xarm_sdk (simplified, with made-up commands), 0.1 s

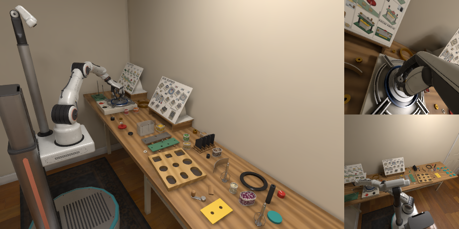R 586 545 94, 0 1 -100, 93 -37 0, 13, tips 17 49 176, 34 84 178, 9 82 177, -15 59 83, -31 58 76. Base. Camera -34 -1216 748, 54 73 -41, 82 -57 5
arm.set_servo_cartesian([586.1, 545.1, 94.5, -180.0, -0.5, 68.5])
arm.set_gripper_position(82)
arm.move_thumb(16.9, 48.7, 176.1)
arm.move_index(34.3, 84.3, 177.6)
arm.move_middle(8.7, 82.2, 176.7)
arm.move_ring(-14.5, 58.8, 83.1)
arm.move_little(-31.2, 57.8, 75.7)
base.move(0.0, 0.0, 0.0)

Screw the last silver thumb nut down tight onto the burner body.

arm.set_servo_cartesian([587.2, 544.7, 93.6, -180.1, -0.2, 68.2])
arm.set_gripper_position(0)
arm.move_thumb(29.3, 76.2, 166.6)
arm.move_index(31.3, 71.3, 173.7)
arm.move_middle(7.6, 73.2, 172.7)
arm.move_ring(-14.8, 59.1, 82.9)
arm.move_little(-30.0, 58.6, 75.0)
